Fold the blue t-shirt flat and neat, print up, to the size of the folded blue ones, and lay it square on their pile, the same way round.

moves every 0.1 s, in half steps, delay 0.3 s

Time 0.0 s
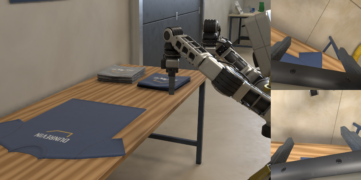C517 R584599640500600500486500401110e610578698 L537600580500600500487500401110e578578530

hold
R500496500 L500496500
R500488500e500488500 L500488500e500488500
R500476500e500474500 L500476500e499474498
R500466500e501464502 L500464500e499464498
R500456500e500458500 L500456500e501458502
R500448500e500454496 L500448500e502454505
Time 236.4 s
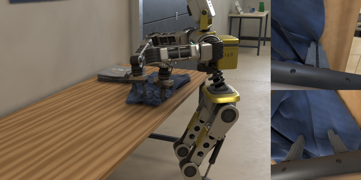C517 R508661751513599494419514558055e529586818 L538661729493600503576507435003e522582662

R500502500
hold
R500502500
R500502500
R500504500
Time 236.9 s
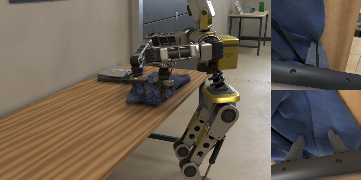C517 R508662751513599494419514557055e529586818 L538661728493600503576507435003e522582662

hold
hold
R500502500
hold
R502504499
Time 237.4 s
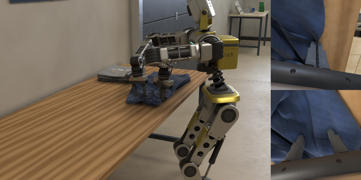C517 R508662751513599494419514557055e529586818 L538661728493600503576507435003e522582662

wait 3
R500504500
hold
hold
L501494497500498500500
L500486496499496498500
L501482493
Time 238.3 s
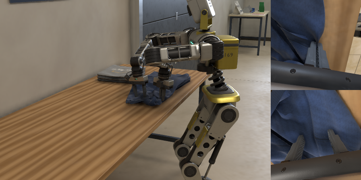C517 R508663751512599494419513558055e529586817 L538661728493600503576507435003e522582662

L501478493499496498500
L503476492499496498500
L504476489499494498500
L504476485501494497500
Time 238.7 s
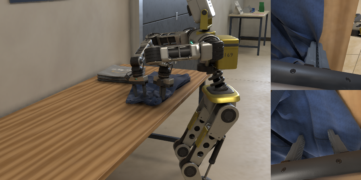C517 R508663751512599494419513558055e529586817 L538658727494600502577506437003e522581661

L505478482500494496500
L505486482498494496500
L507494481498492496500
L508498479498492495500
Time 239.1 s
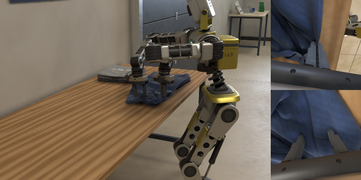C517 R508663751512599494419513558055e529586817 L539652725496600502580505440003e522578658

L509500476498492495500
L510500474498492495500
L509502472495492494500
L508502470495492494500
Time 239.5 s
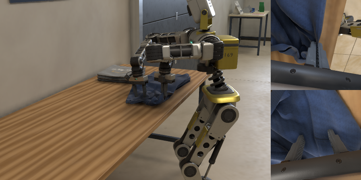C517 R508663751512599494419513558055e529586817 L541651720499600501583501445003e523577654

L511502471498494495500
L513502470498494495500
L511502471498492495500
L511502471496494495500
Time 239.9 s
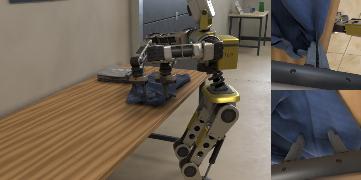C517 R508663751512599494419513558055e529586817 L543651714503600498587496450003e524577649

L509502472497494497500
L508502474498494496500
L507504477498496496500
L509504481498496496500
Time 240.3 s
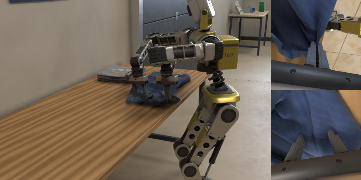C517 R508663751512599494419513558055e529586817 L546652708507600496588492454003e526577643

L506502484
L502500490499498498500
hold
L500500500
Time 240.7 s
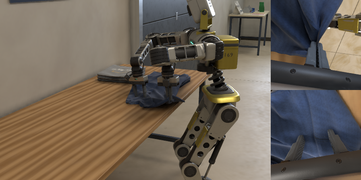C517 R508663751512599494419513558055e529586817 L548652703509599496590490457003e528578638

hold
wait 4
R498504501499500498490
R496504502498500496490
R497502503498500495497
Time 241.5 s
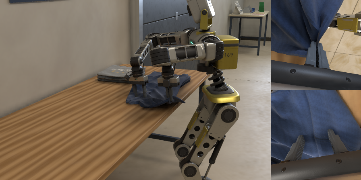C517 R508663751512599494419513558055e529586817 L548652702510599496590489458003e528578637

R495502504498500495490
R494504505498500495490
R494502505497500493495
R494502505496500491500
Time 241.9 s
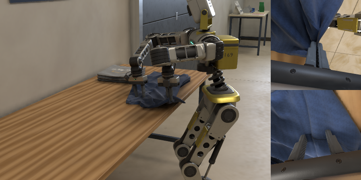C517 R507663751514599494419515557044e529586817 L548652702510599496590489458003e528578637

R495502504496500491495
R495502504497500493500
R495502504497500493495
R494504505497500493500
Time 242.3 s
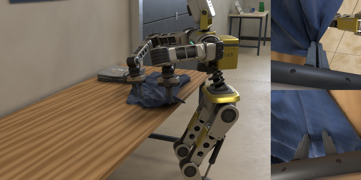C517 R506663752519598491420521557029e529587818 L548652702510599496590489458003e528578637

R495502504498500495500
R497504503
R499504503
hold
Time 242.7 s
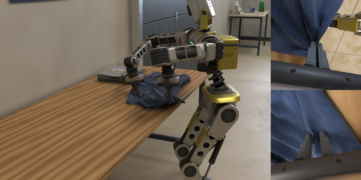C517 R505663753524596488422526556019e529588817 L548652702510599496590489458003e528578637

R499504503500502500505
hold
R499504503502500499496
hold
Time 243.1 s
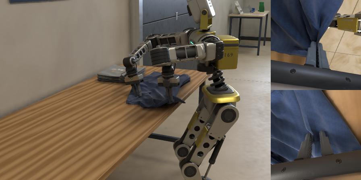C517 R505662753525596488422527556019e529588817 L548652702510599496590489458003e528578637

R501504502
R503504501499500498496
R499504503500500500493
R496504506502502499492
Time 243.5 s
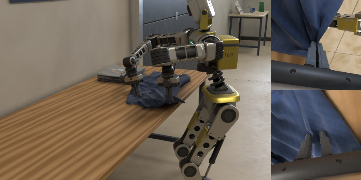C517 R504662753525596488422527556019e529588817 L548652702510599496590489458003e528578637

R494504507502502499497
R496504506
R495504504500500500497
R494504505
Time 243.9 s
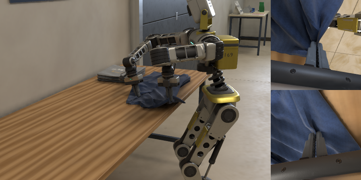C517 R504663754525596488422527557004e529588817 L548652702510599496590489458003e528578637

R495504504
R497504503500500500504
R499504503500500500495
hold
